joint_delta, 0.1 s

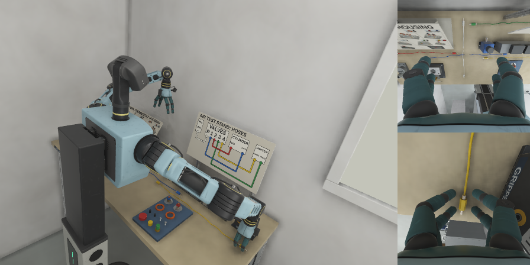R joints 49 85 -81 89 -90 58 174, 371 -506 23, -1 4 -100, 99 16 0, 27, tips 19 -21 131, 19 22 131, -19 22 131, -19 -22 131. L joints 104 46 -76 82 -83 115 -51, 504 261 406, 0 0 -100, 0 -100 0, 112, tips 19 66 131, 19 -66 131, -19 -66 131, -19 66 131. Torso joints 827. Base. Camera -400 -767 856, 72 57 -39, 66 -73 15

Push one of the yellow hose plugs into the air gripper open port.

R502504500512490502495501t500500500i500500500m500500500r500500500 B500500500
